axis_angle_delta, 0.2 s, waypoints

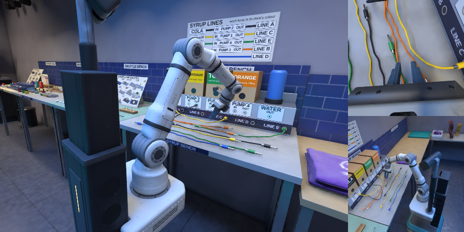R 574 23 77, 4 50 -87, 100 -6 1, 23. Base. Camera -331 -458 348, 72 64 -27, 67 -74 4

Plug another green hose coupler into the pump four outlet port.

position: -2.2 4.1 0.0; rotation: 0.07 0.04 1.00 9.5
base: 0.1 0.0 0.0
